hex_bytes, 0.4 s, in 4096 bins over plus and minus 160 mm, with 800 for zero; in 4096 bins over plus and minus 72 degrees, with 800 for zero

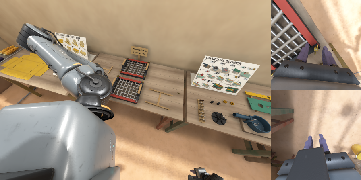R 405 837 -163, 0 100 0, 9 0 -100, 24. L -248 729 423, 0 100 0, -88 0 -47, 44. Base. Head 85 58. Camera 1608, 0 85 53, 100 0 0

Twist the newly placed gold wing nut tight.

800800800800800800BF0801803802800800800F45800800800800800
